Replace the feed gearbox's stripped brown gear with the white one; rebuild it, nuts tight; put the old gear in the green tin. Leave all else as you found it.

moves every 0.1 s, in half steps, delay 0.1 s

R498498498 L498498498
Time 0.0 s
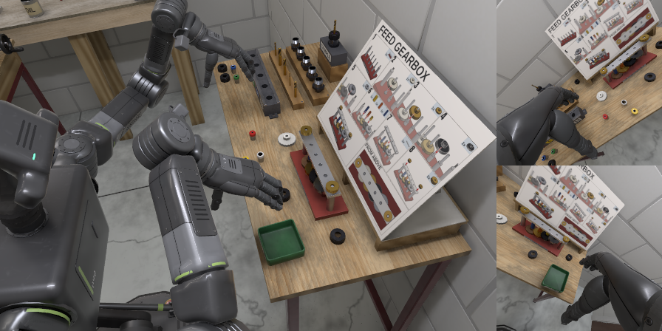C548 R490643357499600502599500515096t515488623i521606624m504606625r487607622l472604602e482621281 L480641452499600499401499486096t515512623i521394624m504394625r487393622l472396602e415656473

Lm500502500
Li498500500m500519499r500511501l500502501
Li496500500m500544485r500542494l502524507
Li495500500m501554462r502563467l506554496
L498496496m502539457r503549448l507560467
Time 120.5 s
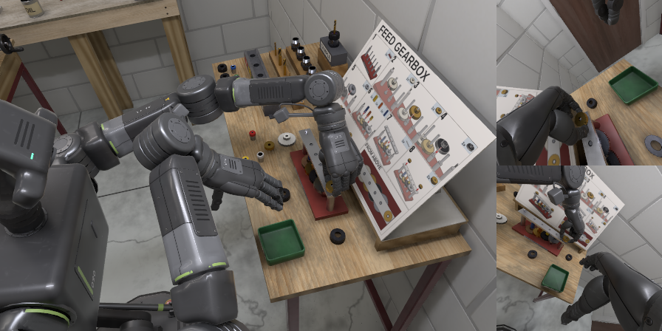C548 R490643357499600502599500515096t515488623i521606624m504606625r487607622l472604602e482620281 L535668381499600501468499595013t514473624i515434626m507457573r490460565l479461559e462637430

L498496502500416500500m500500497r500500497l501500497
L498496500500412498500t502488497i502515496m500500497r500500497l501500497
L498498500500410498500m500500497
L498498500500410500500m500500497r500499497l500500498e488450499
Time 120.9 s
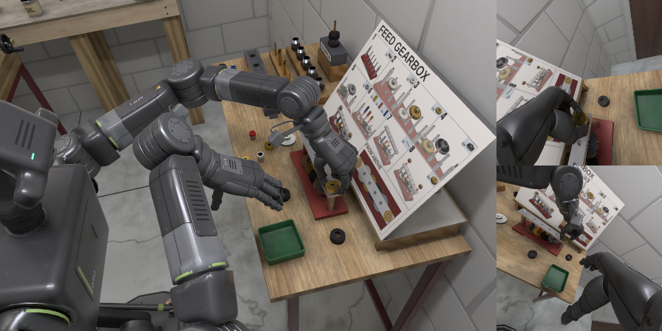C548 R490643357499600502599501515096t515488623i521606624m504606625r487607622l472604602e482620281 L536668380498600500424499566012t515472624i515434626m507457569r490460562l479461556e455633441

L498498500500410500500e498450480
L498498500502410500500m500500497r500499497l500499498e507454463
L498498500502410500500e514460451
L498498500502410500500e521468436
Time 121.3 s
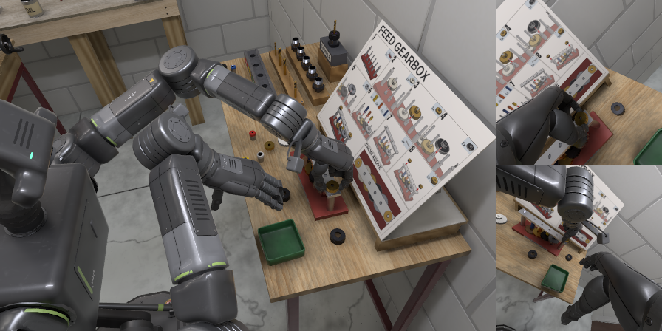C548 R490643357499600502599500515096t515488623i521606624m504606625r487607622l472604602e481620281 L538668381499600499400499497012t515472624i515434626m507457565r490459558l479460553e454623438

L498498500502408500500m500499498r500499498l500499499e526478426
L498498500502408500500e528486420
L498498500502414500500e527494416
L498498500502420502500m500499499r500498499l500499499e525502416
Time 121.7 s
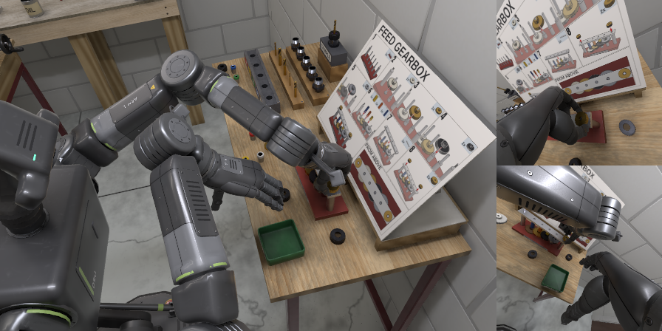C548 R490642357499600502599500515096t515488623i521606624m504606625r487607622l472604602e482621281 L539668382500600498423499436013t515473624i515435626m507456563r490458556l479459551e459617425

L498498500502432502500e522510426
L498496500500446500500
L496500500500464500500
L496498500500478500500
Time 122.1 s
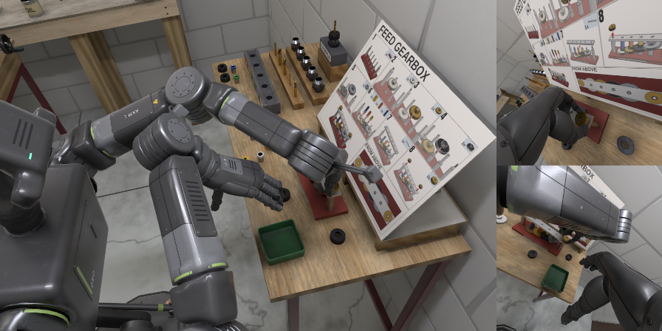C548 R490643356499600502599501515096t515488623i521606624m504606625r487607622l472604602e482620281 L539668383501600498460499408013t515473624i515435626m507455562r490457555l478458551e464618410

hold
hold
Lt501490498i501510497
L498498500500502500500t500497499i500504499
L498498500500510500500t500501500i500499500
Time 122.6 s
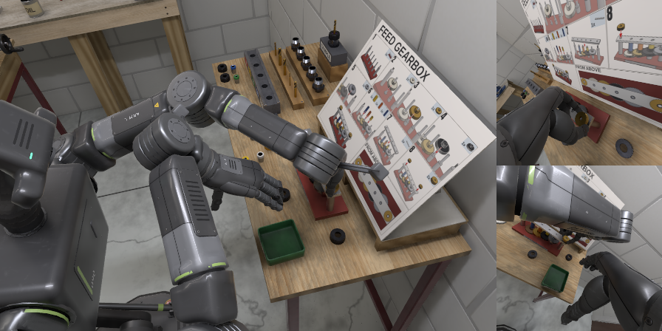C548 R490643356499600502599500515096t515488623i521606624m504606625r487607622l472604602e481620280 L539668383501600499466499406013t515473624i515435626m507455562r490457555l478458551e464619407

L496498500500518500500t500501500i500499500
L496498500500534500500t500502500i500498500
L498498502500552500500t500502500
L498498502500572500500t500505500i501495500m500501502r500501501l500501501e480490570
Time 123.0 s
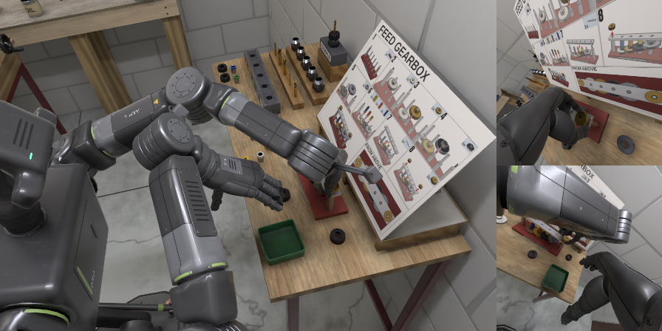C548 R490643356499600502599500515096t515488623i521606624m504606625r487607622l472604602e481620280 L539668383500600499457499410016t515474624i515432626m507455562r490457555l478458551e463619411

L498496500500586500500t500503500i500495500m500501505r500501502l501503503e474496580
L498496500500594500500t500502500i500497500m500501506r500502506l500501504e473508584
L498498500498598500500m499500506r500501504l500501503e474520582
L498494500498600498500m499500506r500501506l500500505e474524574
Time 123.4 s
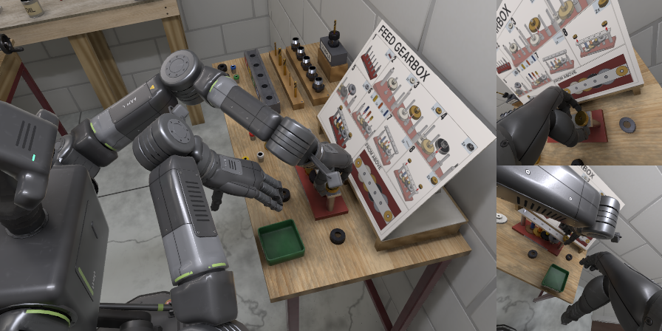C548 R490643356499600502599501515096t515488623i521606624m504606625r487607622l472604602e482621281 L538668382499600500411499454022t515478624i515427626m507456567r490458558l478460553e458618427

L496496498498598498500m500500505r500501505
L498498498498594500500m500500502r500502503l501500504
L502500500498592500500m500500502r500500502
L502498500498590500500
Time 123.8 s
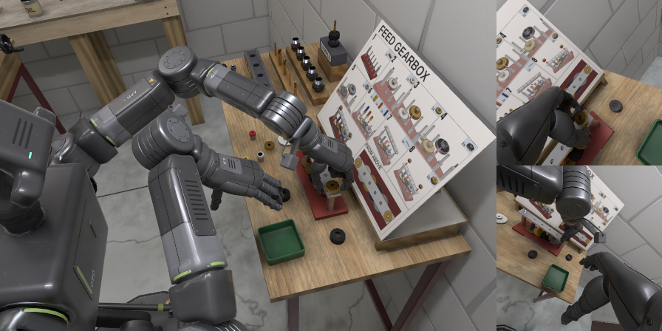C548 R490643357499600502599500515096t515488623i521606624m504606625r487607622l472604602e482620280 L537667380498600500403498524022t515478624i515427626m506456573r490460565l479461558e453625440

L498498500500590500500m500500501
L496498498500592500500
L498498498498592500500
L498498498498584498500
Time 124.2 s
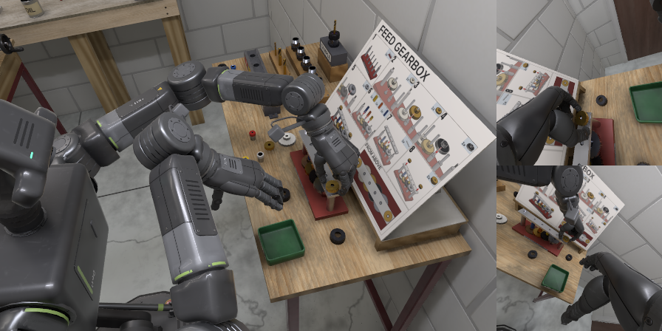C548 R490643357499600502599500515096t515488623i521606624m504606625r487607622l472604602e482620280 L536667381498600501439498579022t515478624i515427626m506456574r490460566l479461560e457635439

L498498496500572498500
L496498498502554500500
L496498498502534500500
L496496498500518500500
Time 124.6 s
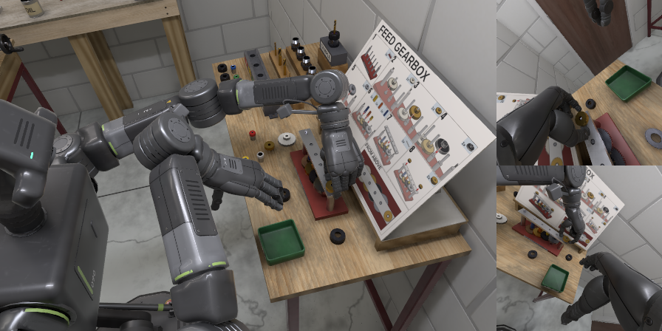C548 R490643357499600502599500515096t515488623i521606624m504606625r487607622l472604602e482620281 L535668381499600501486499599022t515478624i515427626m506456574r490460566l479461560e464637425

hold
L498498500
hold
hold
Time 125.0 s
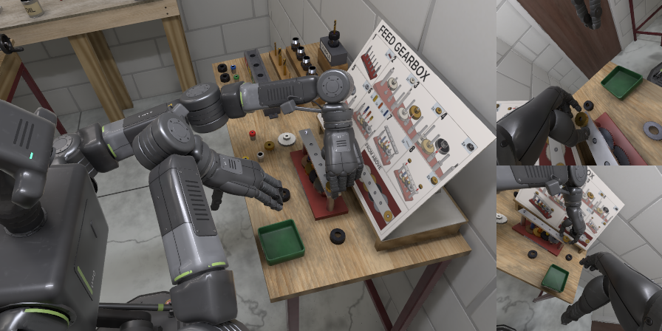C548 R490643357499600502599500515096t515488623i521606624m504606625r487607622l472604602e482620281 L535667381499600500495500600022t515478624i515427626m506456574r490460566l479461560e465636421

Li500502499
Lt500496500i500506499
L498498500500498498500i500505500
L498498500502492498500t500496500
L498498500502484500500t500496500i500504500e494496523
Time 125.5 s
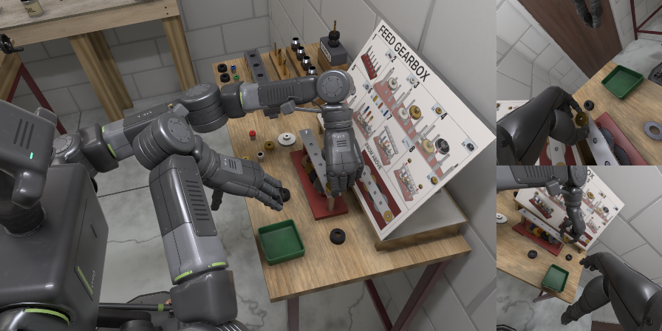C548 R490643357499600502599500515096t515488623i521606624m504606625r487607622l472604602e482620281 L535667381499600500494499600017t515476624i515432625m506456574r490460566l479461560e465637421

L496498500500470500500i500505500e487498541
L496498500498456500500t500501500i500501500e478502556
L496496500498440500500t501495499i501506499m500500499r500500499l500500499e471496565
L498500500500426500500t501489497i501511496m500500497r500500497l500500497
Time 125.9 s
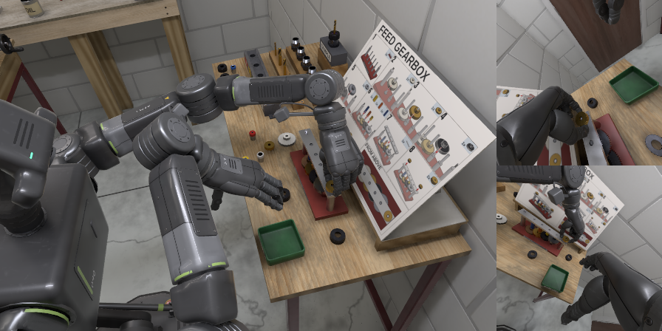C548 R490643357499600502599500515096t515488623i521606624m504606625r487607622l472604602e481620280 L535667381499600501473499596014t515474624i515433626m506456574r490460566l479461560e462636430

L498498500500416500500t502486496i502514495
L498496500500412498500i501514496m500500497r500500497l501500497
L500496500500410498500m500500497r500500497e477454518
L500496500500410500500m500500497l500500498e488450497
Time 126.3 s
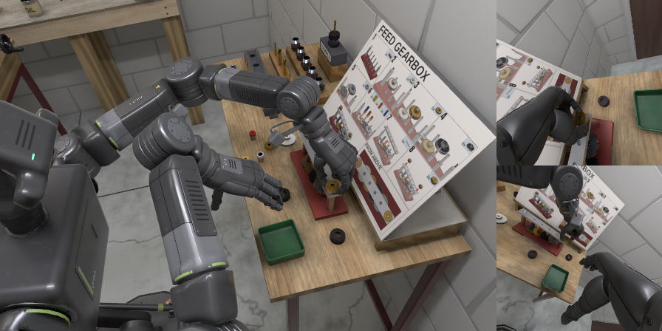C548 R490643357499600502599501515096t515488623i521606624m504606625r487607622l472604602e482620281 L536668380499600500419499559012t515472624i516434625m506456571r491460562l479461556e455632441

L498496500500410500500m500500497r499500497l500500498e496450480
L498498500500410500500t500490498i502512497m500500497l500500498e507456465
L498498502500408500500t500492498i502511497m500500497r500499497l500499498e514462451
L498498502500410500500t499496499i500507498m500500497l500499498e521470438
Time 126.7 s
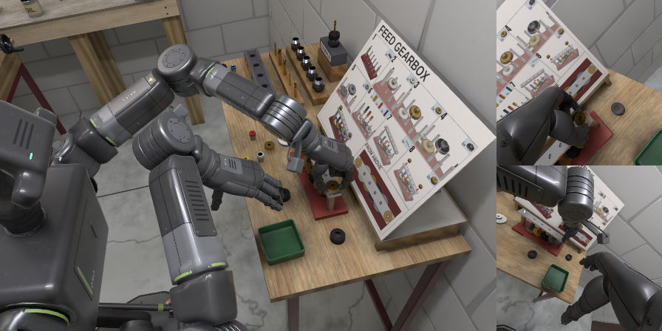C548 R490643356499600502599501515096t515488623i521606624m504606625r487607622l472604602e481620280 L538668380499600499400499497012t516472624i516433625m507456567r490460559l479460554e454621438

L498498500502410500500i500507498m500499498e524478428
L496498500502412500500i500505499r499498499l500499499e526484420
L496498500500414500500r499499500l500499500e526492418
L496498500500420500500m500500501
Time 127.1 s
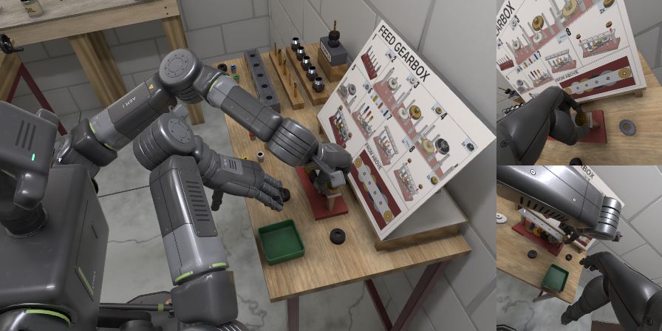C548 R490643356499600502599501515096t515488623i521606624m504606625r487607622l472604602e482620281 L539668382500600499423499436014t516473624i515433625m507455564r490458557l478459552e459616424

L498498500500432500500t500495499
L498500498500448500500
L498498498502464500500
L498498498502478500500t502493499i500506499
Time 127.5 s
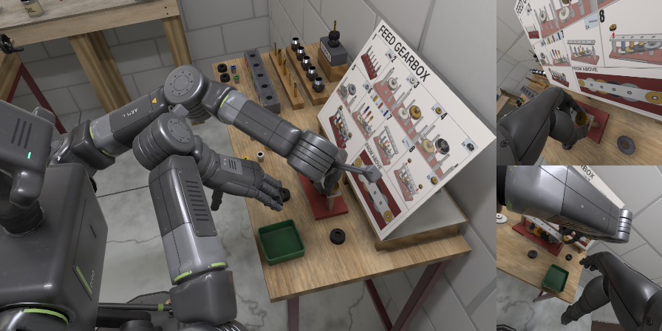C548 R490643356499600502599500515096t515488623i521606624m504606625r487607622l472604602e481620280 L539667383501600498457499410014t514473624i515434625m507455565r490458557l478459552e463617410

L498498500500490500500t503493499i501507498
L498498500m500500499
Lt503493499i501508498r500499499
Ll500500499
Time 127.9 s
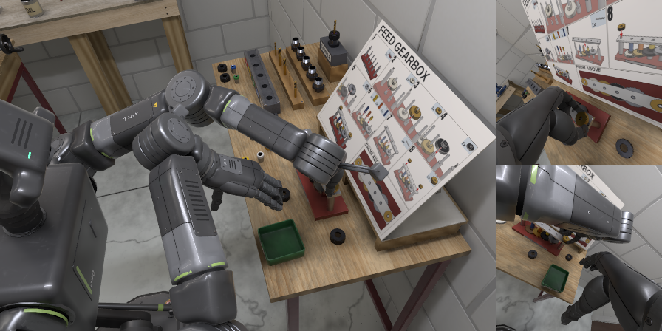C548 R490643357499600502599500515096t515488623i521606624m504606625r487607622l472604602e481620280 L539667383501600499466499406013t514473624i516434625m507455564r490458557l478459552e464618406

Lt503492498m500500499
Li501508498
Lt501496499i500504499
L498498500500502500500t500501500i500501500m500500501l500500501
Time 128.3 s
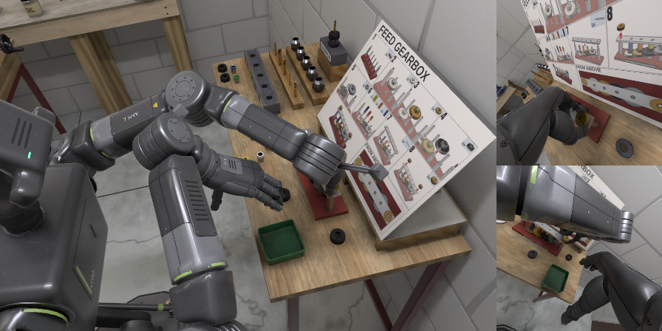C548 R490643356499600502599500515096t515488623i521606624m504606625r487607622l472604602e481620280 L539668383501600499466499406013t515473624i515434625m507455563r490457557l478459551e464618406

L498498498500506500500t500501500i500499500
L498498498500512500500t500502500i500498500
L498498500500526500500t500502500i500498500
L498496500500544500500t500503500i500498500e487488543
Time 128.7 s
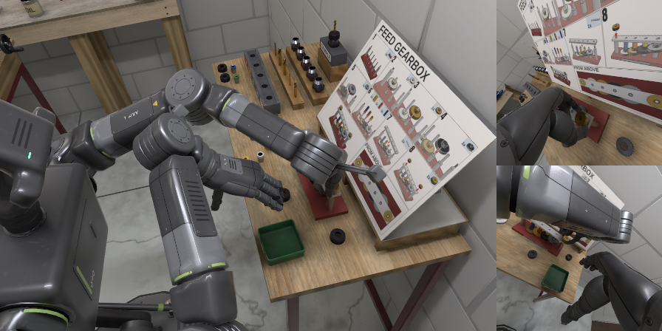C548 R490643356499600502599501515096t515488623i521606624m504606625r487607622l472604602e481620280 L539668383500600499459499409016t514475624i515431625m507455564r490457557l478459552e464618408

L498496502500562500500t500503500i500498500e481486562
L496498502500580500500i500498500m500501503r500501502l501501502e476490578
L496496502498590500500t501502500m500501506r501503504l501502503
L496496500498596500500i500499500m500500506r500503504l500501502
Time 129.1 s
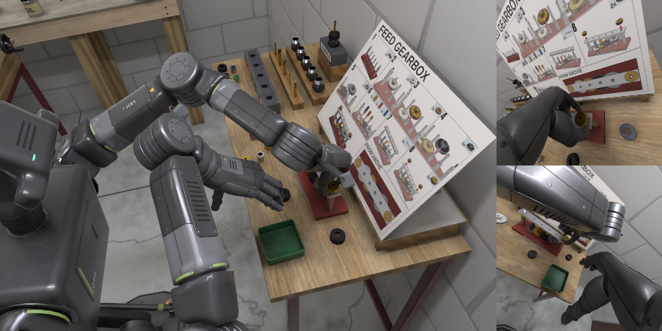C548 R490643356499600502599500515096t515488623i521606624m504606625r487607622l472604602e482620281 L539667382499600499420499440020t514478624i515429625m507456566r490458558l478459553e460616420

L496502500500598500500i500499500m500500506r500502504l501502503
L500500500500598500500m500500502r500500502l501502503e479534568
L500498500498596500500m500500502r500500502l501501503e484540553
L498496498498592500500m500500502r500500502e493544537
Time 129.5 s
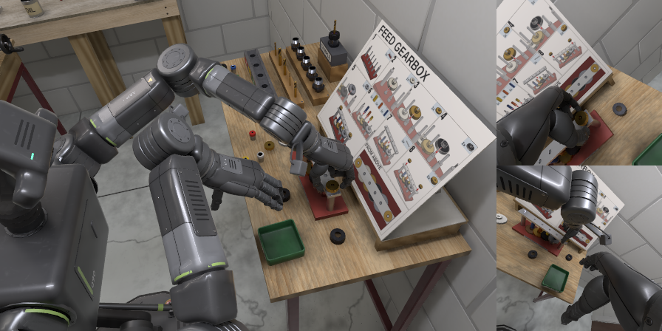C548 R490643357499600502599501515096t515488623i521606624m504606625r487607622l472604602e482620281 L537668381498600500400498507021t515479624i515428625m507456572r490460563l479462557e454620437

L498494498498590498500r500500502
L498498498498590500500r500500502l500499501
L500500500498592500500e528564480
L500500498500592500500r500499501l500499501
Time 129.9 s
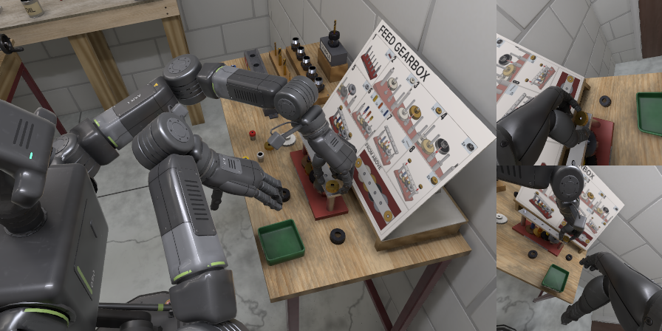C548 R490643357499600502599500515096t515488623i521606624m504606625r487607622l472604602e482620281 L536667380498600500426499567022t515479624i515428625m507457574r490460565l479461559e454630441

L498502500500590500500l500500501
L496496498500578498500
L496498496500564498500
L496498498500542500500
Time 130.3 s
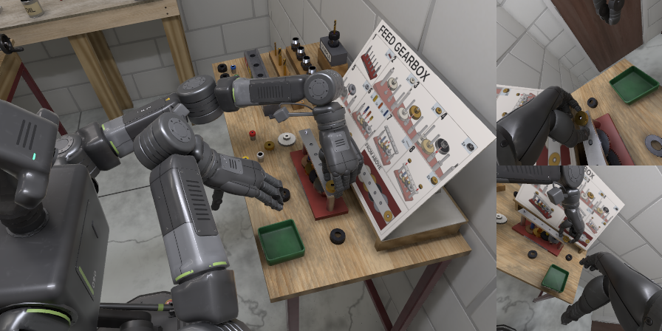C548 R490643357499600502599501515096t515488623i521606624m504606625r487607622l472604602e482620281 L535668381499600500478500597022t515479624i515428625m507457574r490460566l479461560e462638431

L496498498500526500500
L498496500502512500500
hold
hold
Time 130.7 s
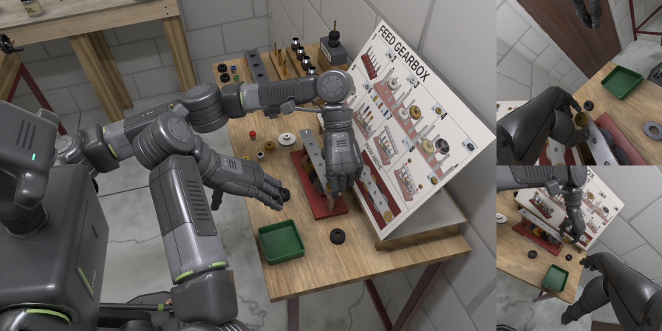C548 R490643357499600502599500515096t515488623i521606624m504606625r487607622l472604602e482620281 L535667381499600500495499600022t515479624i515428625m507457574r490460566l479461560e465637422

hold
Lt500496500i500505500
L498498498500498500500
L498498498500492500500i500505500
L498498500500484500500t500497500i500505500
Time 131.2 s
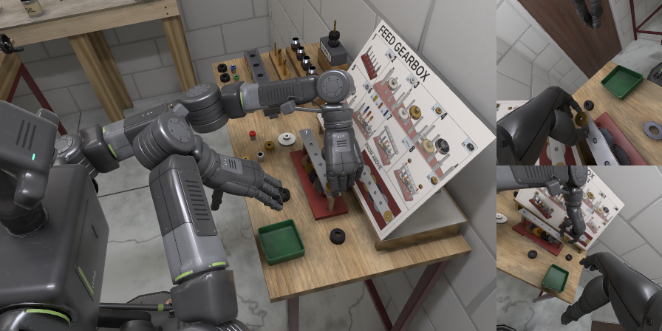C548 R490643357499600502599500515096t515488623i521606624m504606625r487607622l472604602e482620281 L535667381499600501493499600016t515475624i515432625m507457574r490460566l479461560e465637421

L496498500500470500500i500505500
L496498500500456500500t500497501i500501500e479500558
L498498500500440498500t501498500i501504499e471494567
L498498500500426498500t501493498i501510497m500500498r500500498l500500498e467490563
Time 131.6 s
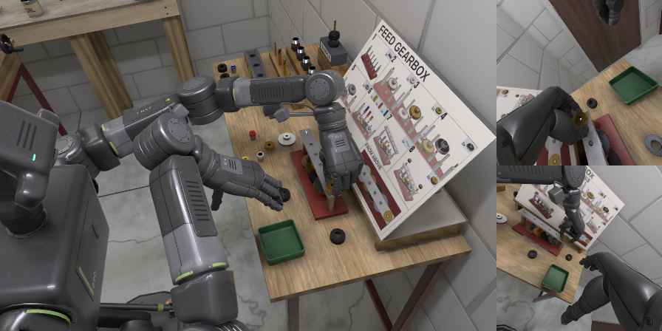C548 R490643356499600502599500515096t515488623i521606624m504606625r487607622l472604602e482621281 L535667381499600501474499596014t515474624i515433626m507457574r490460566l479461560e462637430

L498498500500416500500t502488496i502515495m500500497r500500497l501500497e466480553
L498498500500410500500t502487497i502515496m500500497r500500497e473468536
L498498500500410500500m500500497r500500497l501499497e480462520
L498496500500412498500m500500497r500500497e488456501
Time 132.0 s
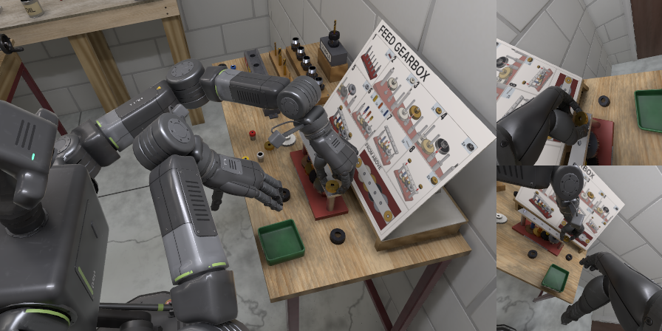C548 R490643357499600502599501515096t515488623i521606624m504606625r487607622l472604602e482621281 L536668380498600500424498565012t515473624i515434625m507456571r490460563l479461557e455633441

L498496500500410498500m500500497r500500497l500500498e497456484
L498496500500410500500m500500497r500500497l500500498e507456465
L498498500500410500500
L498496498502410500500m500500497r500499497l500499498
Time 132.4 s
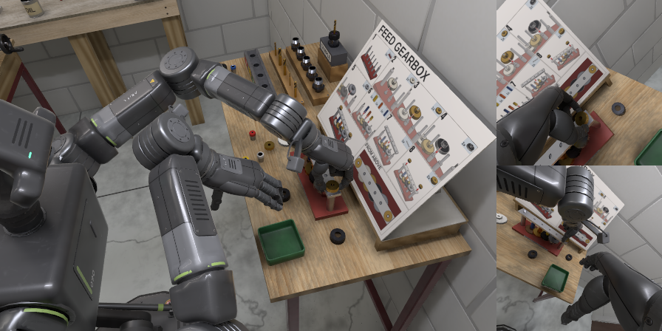C548 R490643357499600502599500515096t515488623i521606624m504606625r487607622l472604602e481620280 L538667381499600499400499497012t515472624i516434626m507456567r490460559l479460554e454624439

L498496498502410500500
L498498498500410500500m500500497l500499498e528484422
L498496498500414500500e527488416
L498496498500420500500m500499498r499499499l500499499e525498416
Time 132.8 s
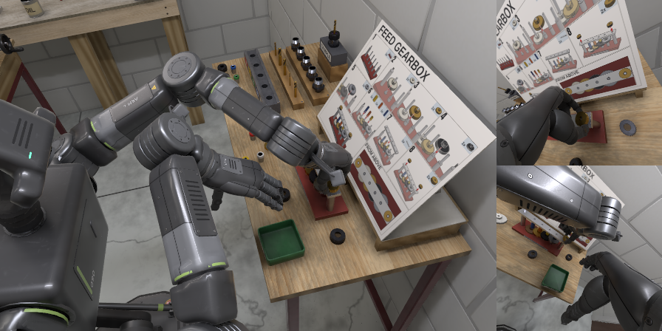C548 R490643357499600502599501515096t515488623i521606624m504606625r487607622l472604602e481620280 L539667382500600498423499436012t515473624i516435626m507456564r490459557l479459551e459619425

L498496498500434500500
L498496500502448500500
L498498500500464500500
L498498498500478500500
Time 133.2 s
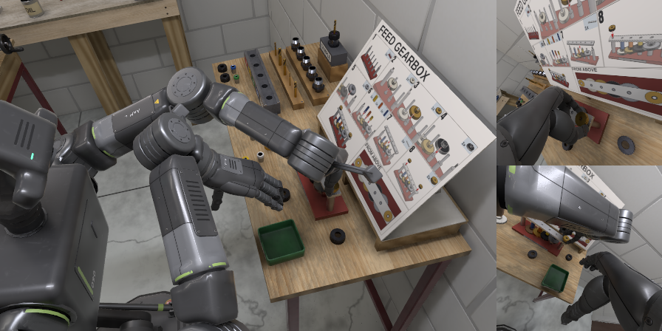C548 R490643357499600502599501515096t515488623i521606624m504606625r487607622l472604602e482620281 L539667383500600499456499410013t515473624i516435626m507455563r490458556l478458551e464619410

L496498498500490500500
hold
hold
Lt502491497i501511497r500499500
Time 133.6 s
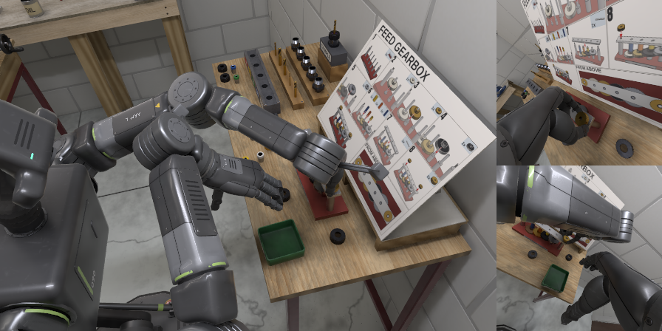C548 R490643357499600502599500515096t515488623i521606624m504606625r487607622l472604602e482620281 L539667383501600499466499406013t515473624i516435626m507455562r490458556l478458551e465620407

L498498498500502500500t500497499i500504499
L498498498500510500500t500501500i500499500r500501500
L498498500500518500500t500501500r500501500
L498498500500534500500t500502500i501499500
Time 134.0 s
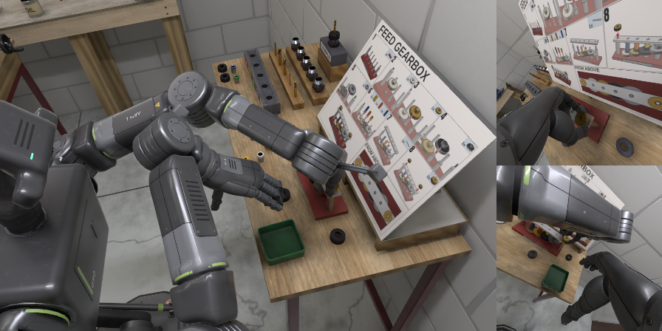C548 R490643356499600502599500515096t515488623i521606624m504606625r487607622l472604602e482620281 L539667383500600499461499408015t515474624i515433626m507455562r490458556l478458551e465620408

L498498500500552500500t500503500i501499500e486488553
L496496502500572500500t500505500i500495499m500500502r500500501l500501501e480488572
L496496502500586500500i499495499m500501506r500502503e475498584
L496498502498594500500t500502500i499497500m500502507r500501506l501502505e475512586
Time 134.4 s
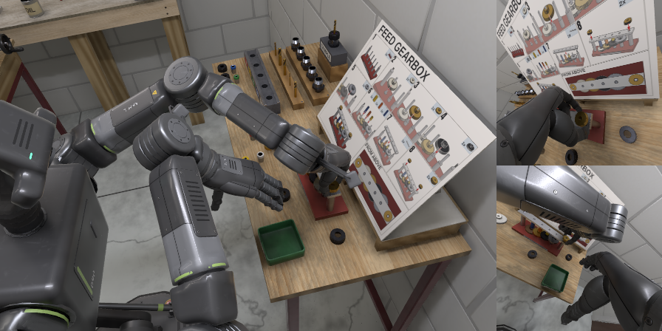C548 R490643356499600502599501515096t515488623i521606624m504606625r487607622l472604602e481620280 L539667382500600499432499427019t515477624i516430626m507455563r490458556l478459551e461618419

L498500500498598500500m499501507r500501504l501501504e474524582
L500498500498598500500m499500505r500500503e476530572
L498496500500598500500m500499504r500500502l500500502e481538560
L498496500500598498500r500500502e488544545
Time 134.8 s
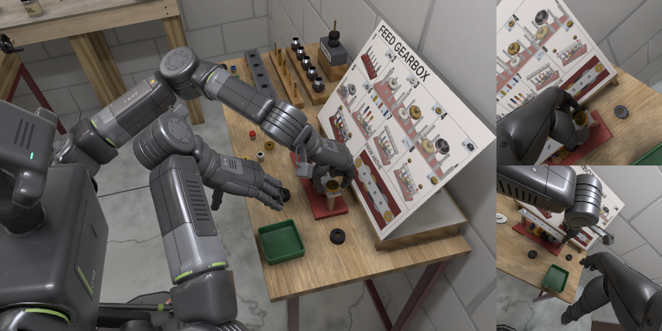C548 R490643357499600502599500515096t515488623i521606624m504606625r487607622l472604602e482620280 L538668381498600500400498498022t515479624i515427626m506457572r490460562l479460556e455622435

L498498500498594498500r500500502l500500502e500548526
L500494500498592500500r500500502l500500502e508546505
L498502500498590502500r500500502e521546486
L500496498498592500500l500500501e527538466
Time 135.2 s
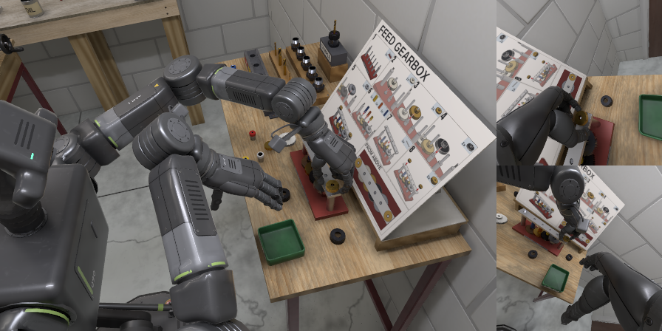C548 R490643357499600502599500515096t515488623i521606624m504606625r487607622l472604602e482620281 L536667381498600501422498562022t515479624i515427626m507456574r490460565l478460558e454631442

L498498498500592498500r500500501l500500501e536530445
L496496498500584498500e537514431
L496500498500570500500e534504425
L498500498500550500500
